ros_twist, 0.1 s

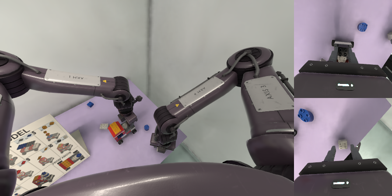R 259 -97 49, 0 0 -100, -33 -94 0, 48. L 405 60 84, 0 0 -100, -84 -55 0, 31. Base. Camera 130 -9 664, 60 -7 -80, -12 -99 0

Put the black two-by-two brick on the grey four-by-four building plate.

right_twist: {linear: {x: 0.000, y: 0.000, z: 0.000}, angular: {x: 0.00, y: 0.00, z: 0.00}}
right_gripper: {position: 0.048}
left_twist: {linear: {x: -0.013, y: 0.011, z: -0.019}, angular: {x: 0.00, y: 0.00, z: 0.00}}
left_gripper: {position: 0.017}
cmd_vel: {linear: {x: 0.000, y: 0.000}, angular: {z: 0.00}}
